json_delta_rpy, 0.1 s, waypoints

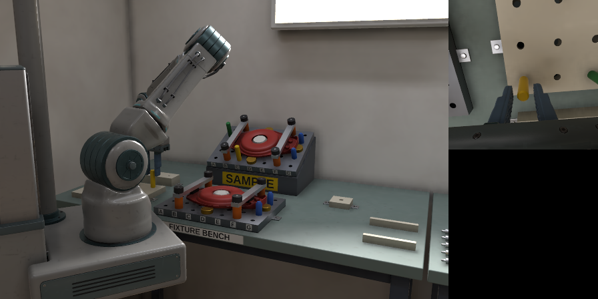R 274 435 73, 0 0 -100, -62 79 0, 29. Base. Camera -140 -925 455, 44 87 -22, 90 -45 0

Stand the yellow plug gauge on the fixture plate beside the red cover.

{"arm": {"position": {"x": 0.1, "y": -0.2, "z": 0.3}, "rotation": {"roll": -0.2, "pitch": -0.1, "yaw": 0.0}, "grip": 0.00}, "base": {"forward": -0.3, "left": 0.1, "turn_left": 0.0}}
